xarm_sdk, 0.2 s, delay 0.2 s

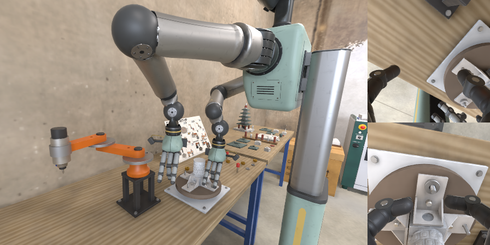R 220 128 97, -3 8 -100, -25 97 9, 35, tips 0 -27 129, 23 98 133, 0 26 131, -23 100 131. L 304 331 180, 0 0 -100, 52 -85 0, 74, tips 0 47 145, 23 -101 131, 0 -45 146, -23 -101 131. Base. Camera -128 801 496, 62 -76 -19, -77 -64 4
right.set_servo_cartesian([220.0, 127.8, 96.7, 174.9, -0.3, -165.7])
right.set_gripper_position(237)
right.move_thumb(0.0, -27.3, 128.9)
right.move_index(23.0, 98.3, 132.9)
right.move_middle(0.0, 25.5, 130.7)
right.move_ring(-23.0, 100.4, 131.2)
left.set_servo_cartesian([304.0, 330.8, 179.5, 180.0, 0.0, 31.4])
left.set_gripper_position(496)
left.move_thumb(0.0, 46.6, 144.8)
left.move_index(23.0, -100.7, 130.9)
left.move_middle(0.0, -44.7, 146.3)
left.move_ring(-23.0, -100.6, 131.0)
base.move(0.0, 0.0, 0.0)

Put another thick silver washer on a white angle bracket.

right.set_servo_cartesian([215.1, 37.3, 109.1, 174.8, -0.2, -150.4])
right.set_gripper_position(238)
right.move_thumb(0.0, -27.4, 129.0)
right.move_index(23.0, 102.0, 129.3)
right.move_middle(0.0, 25.4, 130.5)
right.move_ring(-23.0, 103.7, 127.9)
left.set_servo_cartesian([304.1, 330.1, 179.7, 180.0, 0.0, 31.4])
left.set_gripper_position(504)
left.move_thumb(0.0, 47.0, 144.8)
left.move_index(23.0, -103.6, 128.0)
left.move_middle(0.0, -44.1, 146.3)
left.move_ring(-23.0, -102.8, 128.9)
base.move(0.0, -0.1, 0.0)
